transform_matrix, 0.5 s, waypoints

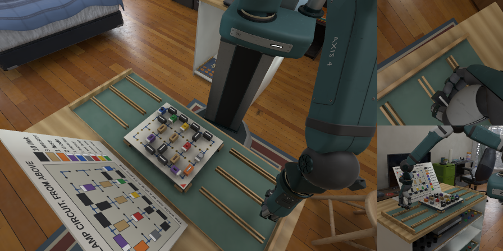R 550 250 103, -60 2 -80, 80 -3 -60, 11, tips 18 52 119, 23 77 98, 5 79 104. Base. Camera 785 68 599, -53 -20 -83, -43 90 5
matrix: 0.036 0.798 -0.602 0.550 0.999 -0.029 0.022 0.250 0.000 -0.602 -0.798 0.103; gripper: 0.011; thumb: 0.018 0.052 0.119; index: 0.023 0.077 0.098; middle: 0.005 0.079 0.104
base: 0.000 0.000 0.000

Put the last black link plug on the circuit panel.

matrix: -0.535 0.673 -0.510 0.516 0.845 0.426 -0.323 0.145 0.000 -0.604 -0.797 0.107; gripper: 0.000; thumb: 0.019 0.058 0.115; index: 0.023 0.076 0.098; middle: 0.005 0.077 0.104
